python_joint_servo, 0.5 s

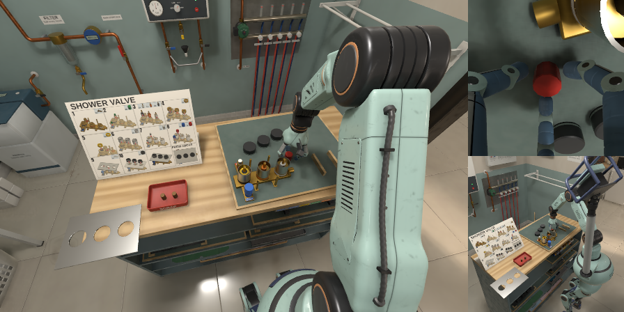R joints 21 33 100 4 40 -64, 461 -183 39, -1 0 -100, 76 65 -1, 44, tips 0 -30 146, 26 15 147, -26 15 147. Torso joints 285. Base. Head -17 52. Camera 44 188 669, 59 -18 -78, -30 -96 0
arm.servo_j([0.364, 0.582, 1.751, 0.065, 0.700, -1.124])
arm.gripper.move(0.044)
arm.move_thumb(0.000, -0.030, 0.146)
arm.move_index(0.026, 0.015, 0.147)
arm.move_middle(-0.026, 0.015, 0.147)
torso.move(0.285)
base.move(0.000, 0.000, 0.000)
head.move(-0.299, 0.901)

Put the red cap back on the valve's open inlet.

arm.gripper.move(0.014)
arm.move_thumb(0.000, -0.020, 0.146)
arm.move_index(0.017, 0.009, 0.147)
arm.move_middle(-0.017, 0.009, 0.147)
